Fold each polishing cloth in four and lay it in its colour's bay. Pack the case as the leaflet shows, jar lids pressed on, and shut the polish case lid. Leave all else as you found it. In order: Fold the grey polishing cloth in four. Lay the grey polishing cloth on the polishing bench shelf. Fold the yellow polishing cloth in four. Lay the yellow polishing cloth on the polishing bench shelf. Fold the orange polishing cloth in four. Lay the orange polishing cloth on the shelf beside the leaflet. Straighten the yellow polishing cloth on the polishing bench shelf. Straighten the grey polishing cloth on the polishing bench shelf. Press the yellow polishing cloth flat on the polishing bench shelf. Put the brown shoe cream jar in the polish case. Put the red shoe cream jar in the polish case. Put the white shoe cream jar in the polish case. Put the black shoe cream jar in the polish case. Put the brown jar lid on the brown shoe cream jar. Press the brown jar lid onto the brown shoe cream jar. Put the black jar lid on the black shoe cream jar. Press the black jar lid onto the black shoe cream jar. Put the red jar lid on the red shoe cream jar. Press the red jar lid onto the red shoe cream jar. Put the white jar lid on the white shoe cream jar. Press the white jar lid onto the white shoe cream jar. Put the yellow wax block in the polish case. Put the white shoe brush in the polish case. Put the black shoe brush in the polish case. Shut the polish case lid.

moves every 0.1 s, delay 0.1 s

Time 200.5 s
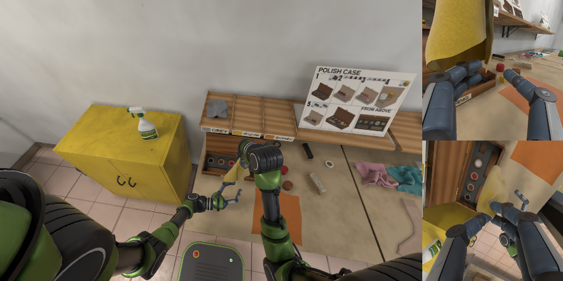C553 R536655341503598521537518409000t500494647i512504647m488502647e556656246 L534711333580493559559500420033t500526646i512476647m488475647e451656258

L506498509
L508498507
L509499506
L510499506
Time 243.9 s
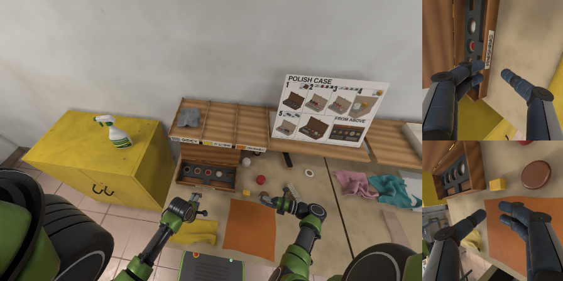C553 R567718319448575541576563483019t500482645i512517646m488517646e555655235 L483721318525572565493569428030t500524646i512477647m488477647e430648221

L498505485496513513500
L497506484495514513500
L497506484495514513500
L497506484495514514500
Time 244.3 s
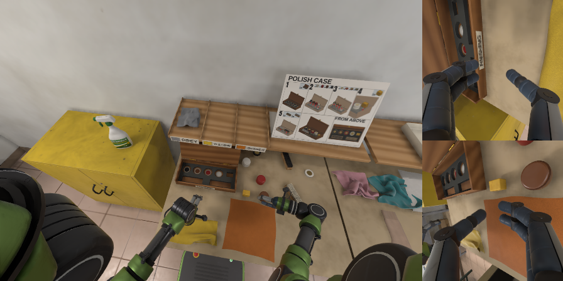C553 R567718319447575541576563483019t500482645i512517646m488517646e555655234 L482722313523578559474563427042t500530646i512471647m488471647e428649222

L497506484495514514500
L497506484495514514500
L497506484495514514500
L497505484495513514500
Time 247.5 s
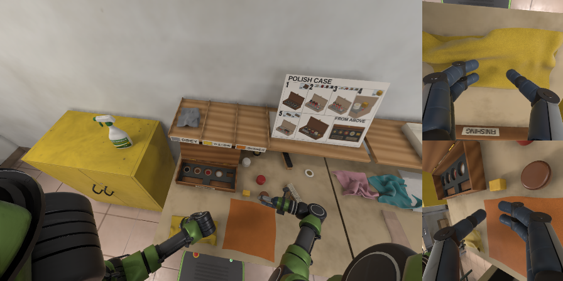C553 R567718319447575541576563483019t500482645i512517646m488517646e555655234 L476737286500600500402500518042t500530646i512471647m488471647e427652238

L500509500500497500500
L500512500500496500500
L501513500500496500500
L501514500500496500500
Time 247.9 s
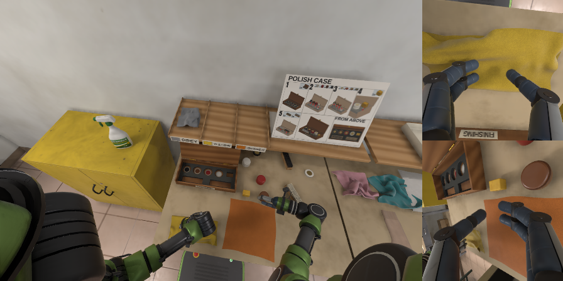C553 R567718319448575541576563483019t500482645i512517646m488517646e555655234 L476739286500600500401500515042t500530646i512471647m488471647e428652239

L501514500500496500500
L500514500
L500511500
L500508499
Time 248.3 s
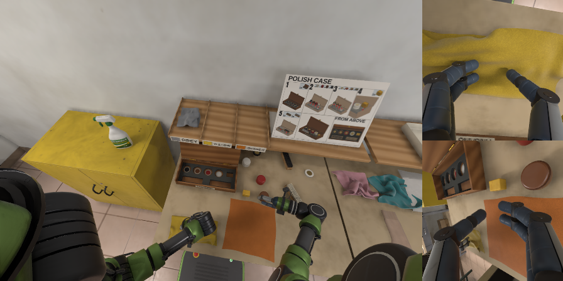C553 R567718319448575541576563483019t500482645i512517646m488517646e555655234 L477745286500600499401500511042t500530646i512471647m488471647e430653240

L500505499
hold
Lm500499500
hold
hold
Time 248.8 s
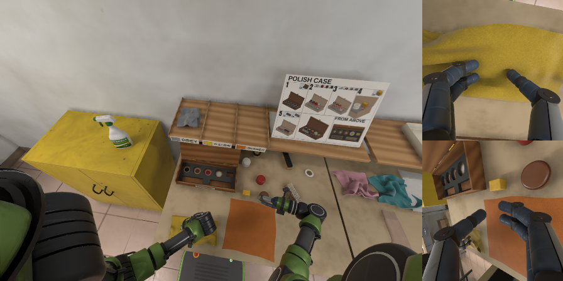C553 R567718319447574541576563483019t500482645i512517646m488517646e555655235 L477746287500600500401500510042t500530646i512471646m488472646e431653241

Lt500495500i500504500m500504500
hold
Lt500495500i500504500
Lt500495500i500504500m500504500
L500502499t500495500i500504500m500504500
Lt500495500i500504500
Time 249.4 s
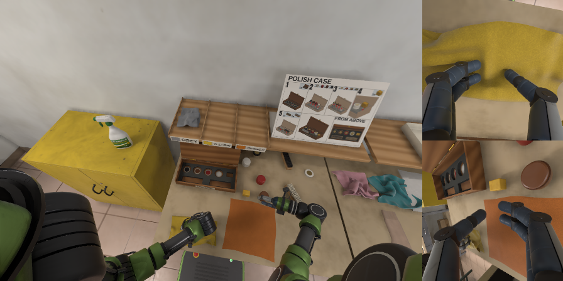C553 R567718319447574541576563483019t500482645i512517646m488517646e555655235 L477746287499600500401499510034t500527646i512475646m488475646e431653241

Lt500495500i500504500m500504500
Lt500495500i500504500m500504500
Lt500495500i500504500
Lt500495500i500504500m500504500
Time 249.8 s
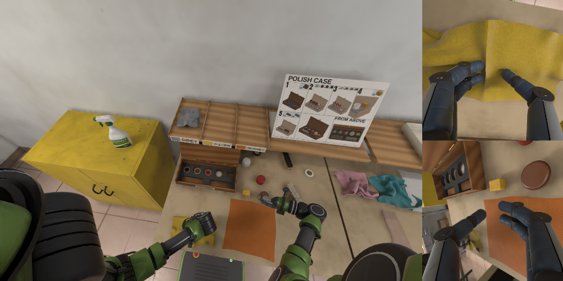C553 R567718319447575541576563483019t500482645i512517646m488517646e555655234 L477746287499600500401499510025t500521645i512479646m488479646e431653241

Lt500496500i500504500
Lt500496500i500504500m500504500
Lt500496500i500504500
Lt500496501i500504501m500504501
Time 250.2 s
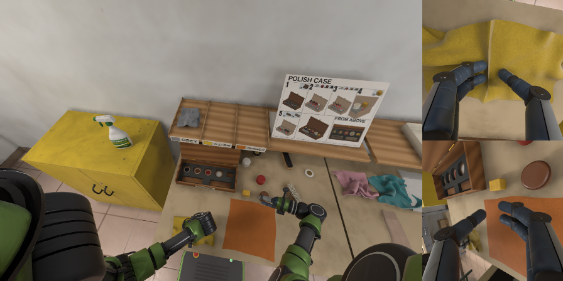C553 R567718319447574541576563483019t500482645i512517646m488517646e555655234 L477746287499600500401499510016t500517645i512483646m488483646e431653241

Lt500496500i500504500
Lt500501500i500504500m500504500
Li500505500m500505500
Li500505500m500505500
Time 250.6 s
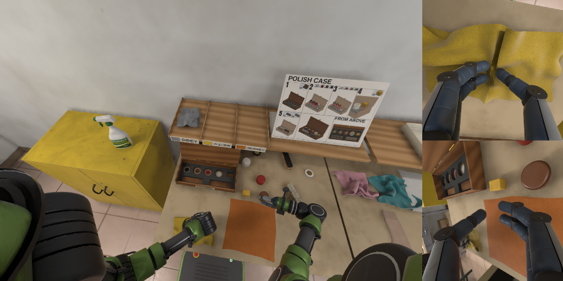C553 R567718319447574541576563483019t500482645i512517646m488517646e555655235 L477746287500600500401500510010t500514645i512487647m488486647e431653241

Li500505500m500505500
Li500505500m500505500
Li500505500m500505500
Li500505500m500505500
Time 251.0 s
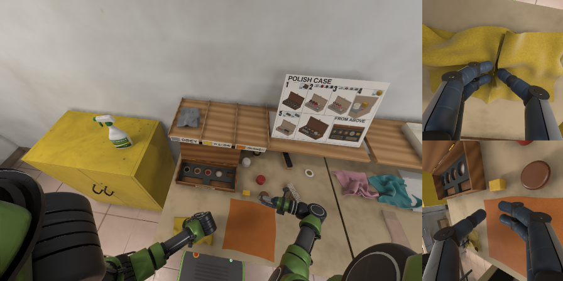C553 R568720317447574541576563484019t500482645i512517646m488517646e556658233 L479748285500600500401500510007t500515645i512492646m488491646e432656239

Li500505500m500505500
Li500505500m500505500
Lm500505500
Lt500498499i500501499m500501499
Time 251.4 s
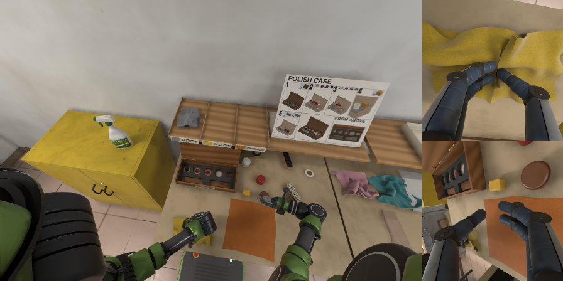C553 R568720317447574541576563484019t500482645i512517646m488517646e556658233 L479748285500600500401500510002t500516645i512497647m488496647e432656239

L497499498t500494498i500503498m500503498
L497495498t500491497i500505497m500505497
L498488498500501500500
L499483499
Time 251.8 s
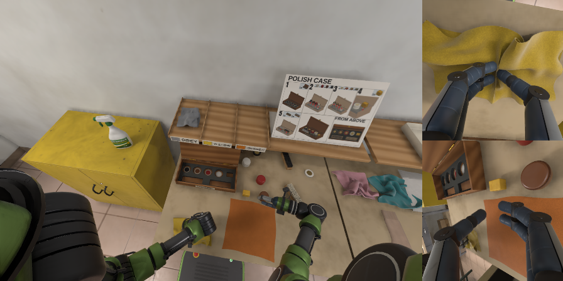C553 R567718319447574541576563483019t500482645i512517646m488517646e555655234 L477746286500600500401500510000t500515645i512498646m488497646e431653240

L499481499501502500500
L499481500500502500500
L499481500500502500500
L500482500500502500500
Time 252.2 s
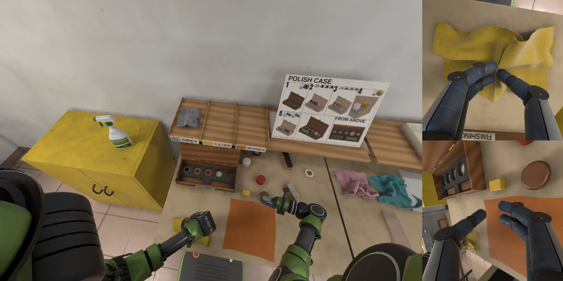C553 R567718319447574541576563483019t500482645i512517646m488517646e555655234 L477740286500600500401500512000t500514645i512498646m488497646e428652239

L500485500
L501488500
L500492500500501500500
hold
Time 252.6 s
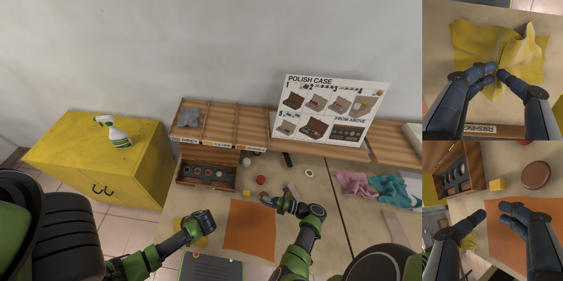C553 R567718319447575541576563483019t500482645i512517646m488517646e555655234 L477735287500600500401500514000t500514645i512498646m488497646e427652238

hold
hold
hold
L500496499501502500500
L500492500501505500500
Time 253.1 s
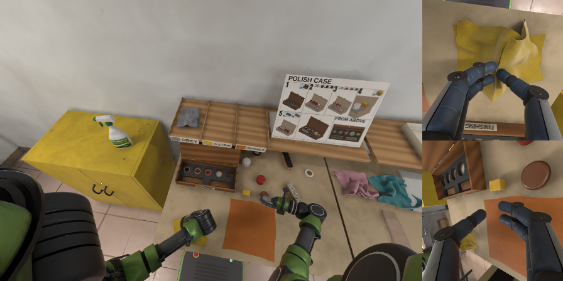C553 R567718319447575541576563483019t500482645i512517646m488517646e555655234 L477734287500600500401500514000t500514645i512498646m488497646e427652238

L500487501501508500500
L500484501502510500500
L501483501502511500500
L501482501502512500500
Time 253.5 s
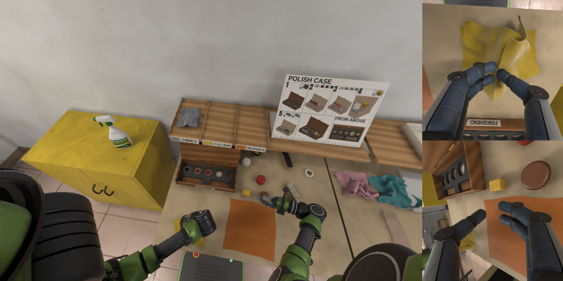C553 R567718319447575541576563483019t500482645i512517646m488517646e555655234 L477731287500600501402500521000t500514645i512498646m488497646e425651237

L501485500502510500500
L501488500502508500500
hold
L500496499
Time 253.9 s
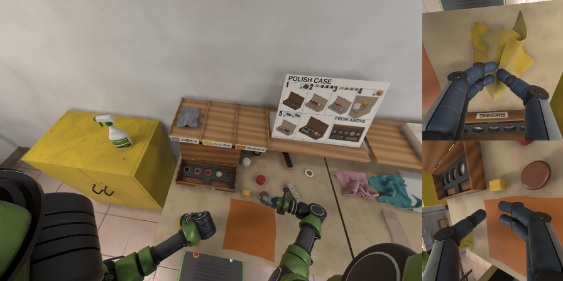C553 R567718319447575541576563483019t500482645i512517646m488517646e555655234 L477726288500600503405499533000t500514645i512498646m488497646e422651237

L500498499500501500500
hold
hold
hold
L501495501500503500500
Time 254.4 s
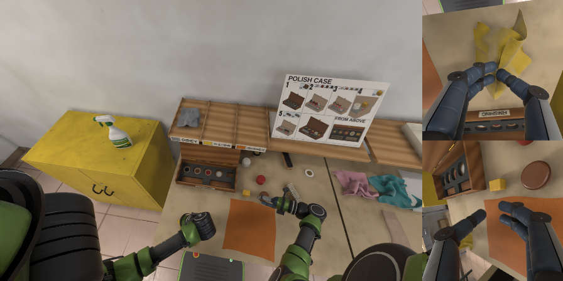C553 R567718319447575541576563483019t500482645i512517646m488517646e555655234 L477725287500600503406499535000t500514645i512498646m488497646e422650237

L501490503501507500500
L503484505502512500500
L504480506502515501500
L504477506503517501500
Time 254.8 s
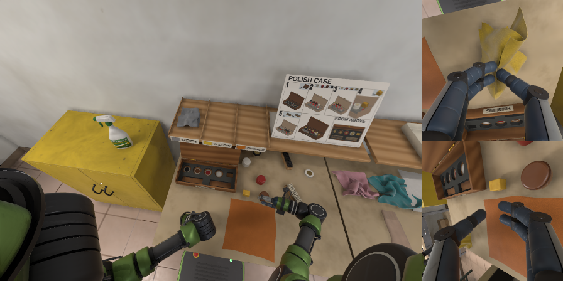C553 R567718319447575541576563483019t500482645i512517646m488517646e555655234 L478722289501600504409499542000t500514645i512498646m488497646e421650236

L505476506503518501500
L505476507503518501500
L507476508502518501500
L507476509501518501500
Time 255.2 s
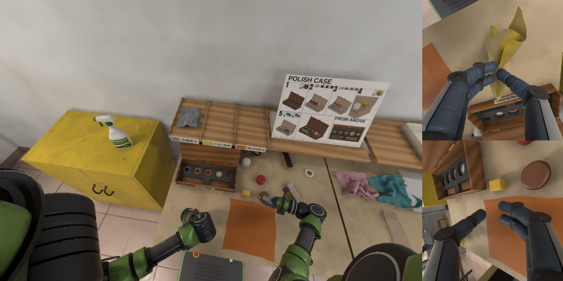C553 R567718319447575541576563483019t500482645i512517646m488517646e555655234 L480714291500600507420496559000t500514645i512498646m488497646e418649236

L507476511500519501500
L508475513500519501500
L508474516500519500500
L509474518499518500500
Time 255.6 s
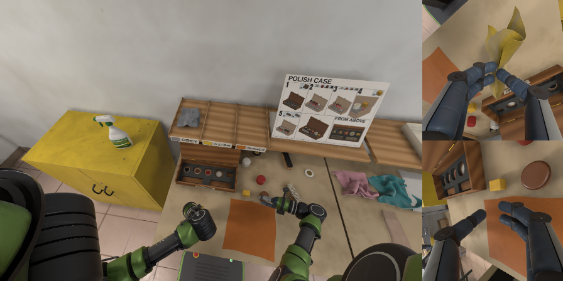C553 R567718319447575541576563483019t500482645i512517646m488517646e555655234 L482707294501600507432496573000t500514645i512498646m488497646e418649236

L509474519498518501500
L509474519498518501500
L509474519499518501500
L508474519499518501500
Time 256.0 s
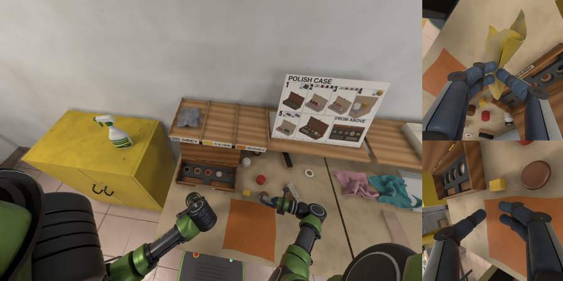C553 R567718319448575541576563483019t500482645i512517646m488517646e555655234 L485698301501600504450497587000t500514645i512498646m488497646e422650235

L509474519499518501500
L508475519499519501500
L509476519499519501500
L509476520498517501500
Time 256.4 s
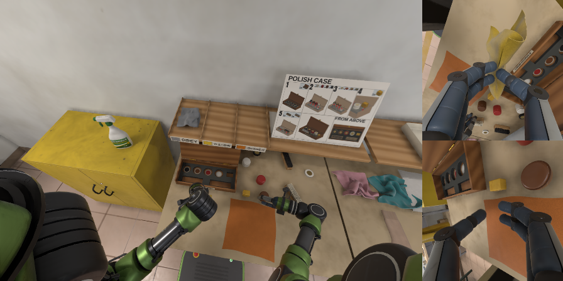C553 R567718319448575541576563483019t500482645i512517646m488517646e555655234 L488690308501600502469498595000t500514645i512498646m488497646e427652236

L509476522498516501500
L510475525497514500500
L511475528496512500500
L511475531495510500500
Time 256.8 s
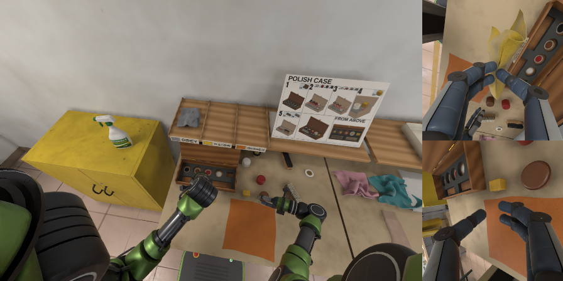C553 R567718319448575541576563483019t500482645i512517646m488517646e555655234 L491682315500600499486501599000t500514645i512498646m488497646e435654240

L511475533495509500500
L511475535495508500500
L512475535495508500500
L512475535495508500500
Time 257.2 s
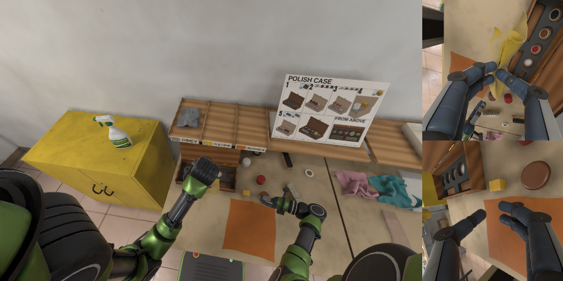C553 R567718319448575541576563483019t500482645i512517646m488517646e555655234 L495674326500600493496507600000t500514645i512498646m488497646e446655250

L512475534495507500500
L512474534495507500500
L511474534494507500500
L511474534494507500500
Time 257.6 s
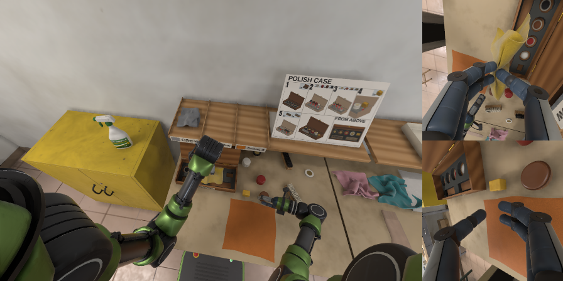C553 R567718319447575541576563483019t500482645i512517646m488517646e555655234 L499668336499599488504512599000t500514645i512498646m488497646e456654264

L511475533495507500500
L510479528496506500500
L507484521497505500500
L504490513
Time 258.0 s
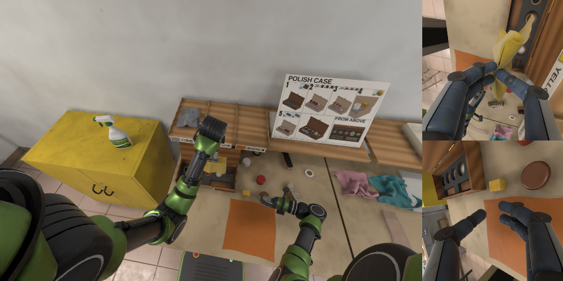C554 R568720317447575541576563483019t500482645i512517646m488517646e556658232 L504662346497598481512519597000t500514645i512498646m488497646e465652277

hold
hold
hold
hold
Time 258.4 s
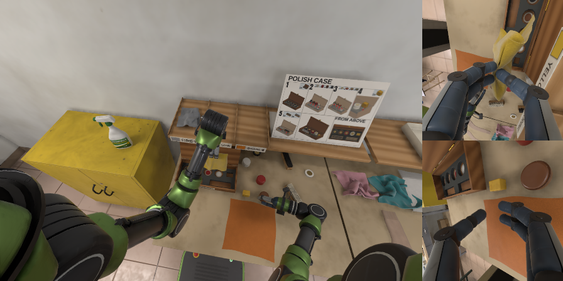C554 R568720317447574541576563483019t500482645i512517646m488517646e556658232 L505660348497598480514520597000t500514645i512498646m488497646e468650281

hold
hold
hold
hold
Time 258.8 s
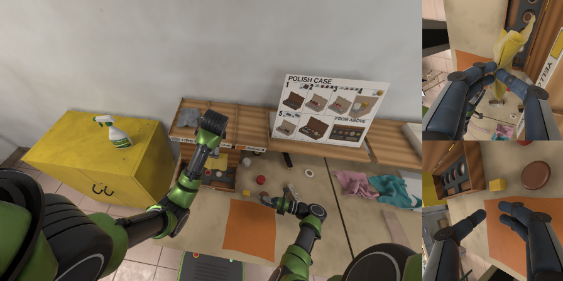C553 R567718318447574541576563483019t500482645i512517646m488517646e554655234 L504658350497598480514520597000t500514645i512498646m488497646e466648283

hold
hold
hold
hold
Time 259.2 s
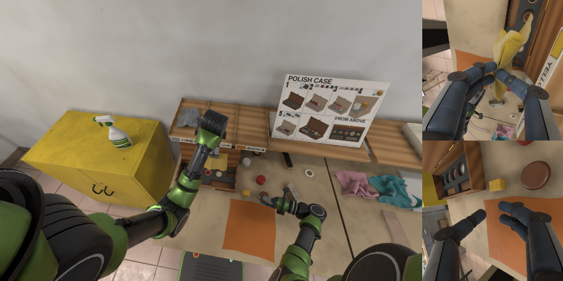C553 R567718318447574541576563483019t500482645i512517646m488517646e554655234 L504657350497598480514520597000t500514645i512498646m488497646e466648283

L500499504499500500500
L502499510
L505498518
L507498524499499500500
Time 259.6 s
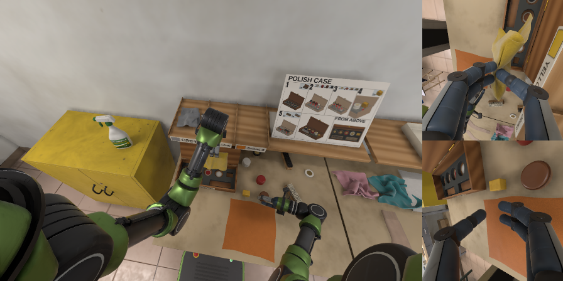C553 R567718318447574541576563483019t500482645i512517646m488517646e555655234 L504657352497598479514521597000t500514645i512498646m488497646e467647284

L507498527
L507499529
L506499529500499500500
L505499530
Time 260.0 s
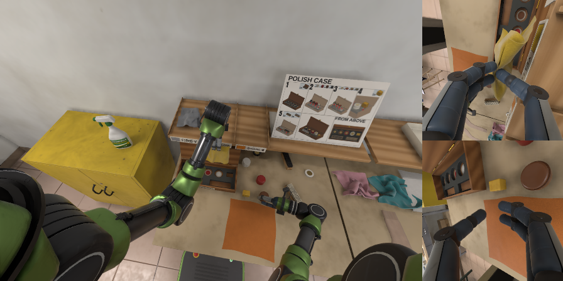C554 R568720317447575541576563483019t500482645i512517646m488517646e556658232 L508659358497597478513522597000t500514645i512498646m488497646e471646289

L505500530
L505500530500500500500
L504501530
L504501530500500500500
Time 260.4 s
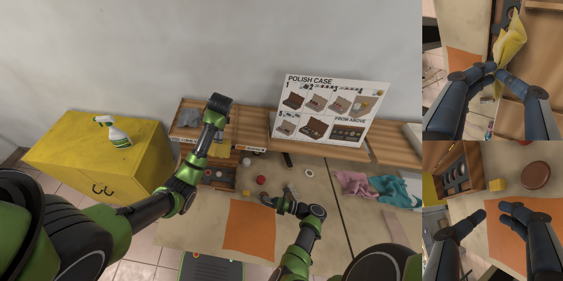C553 R567718318447574541576563483019t500482645i512517646m488517646e554655234 L509657371497597477512523597000t500514645i512498646m488497646e472639298

L504501530
L504501530500500500500
L504501530
L504501531500500500500
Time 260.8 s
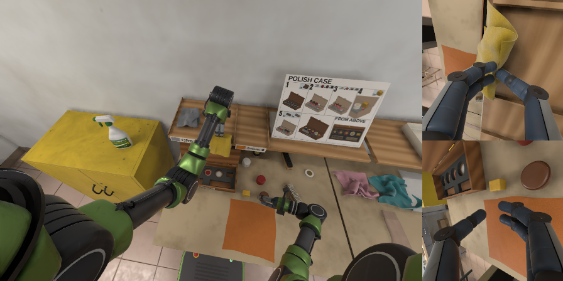C554 R568720317447575541576563483019t500482645i512517646m488517646e556658232 L511660378496597477512524596000t500514645i512498646m488497646e475636303

L503501531
L503502530
L503503530
L504503530
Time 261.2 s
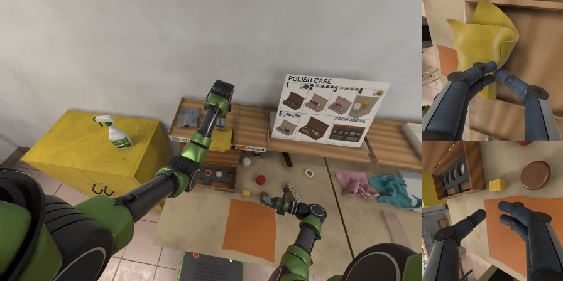C554 R568720317447575541576563483019t500482645i512517646m488517646e556658232 L513661390496597476512524596000t500514645i512498646m488497646e477630310

L504503530
L504503530
L503503530
L503502529
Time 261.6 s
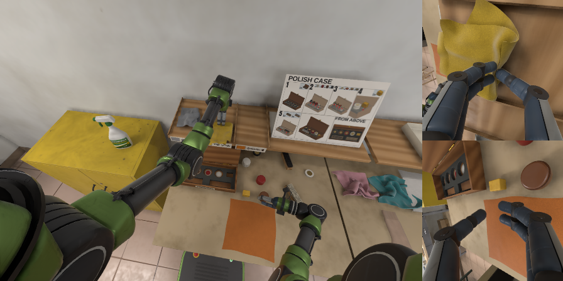C554 R568720317447574541576563483019t500482645i512517646m488517646e556658232 L514663400496597476512524596000t500514645i512498646m488497646e479621317

L502501525
L501501518
L500500510
hold
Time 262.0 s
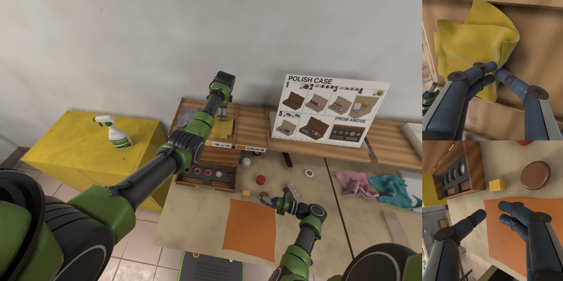C554 R568720317447575541576563483019t500482645i512517646m488517646e556658232 L515664408496597476512524596000t500514645i512498646m488497646e481612324

hold
L499499499
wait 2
L499498500m500505498
Lt500497499i500499499m500500499
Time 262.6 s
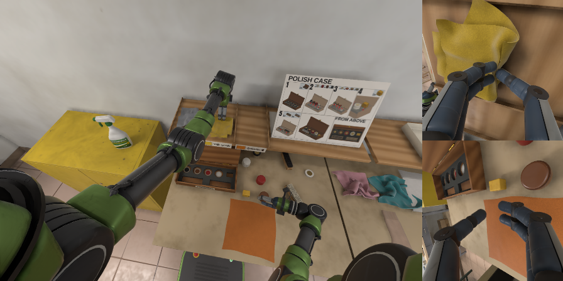C554 R568720317447574541576563483019t500482645i512517646m488517646e556658232 L516664409496597477512524596000t500514645i512498646m488497646e481610325

L499497500t500503500i500489500m500489500
L499497500t500508501i500482501m500483501
L499497501t500509501i500482501m500483501
L499497502i500488501
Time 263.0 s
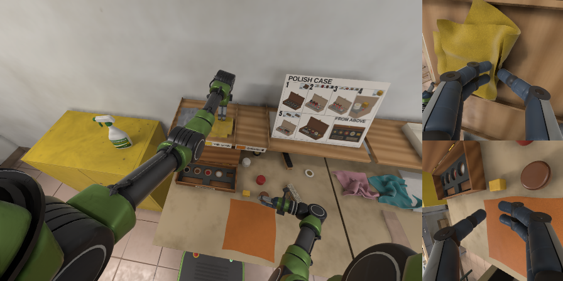C554 R568720317447574541576563483019t500482645i512517646m488517646e556658232 L516663409496597477512524596014t500518645i512487646m488486646e481609325

L499494505502500499500m500495500
L500488507504500499500t500501500
L500480507507500499500
L499473504508500499500
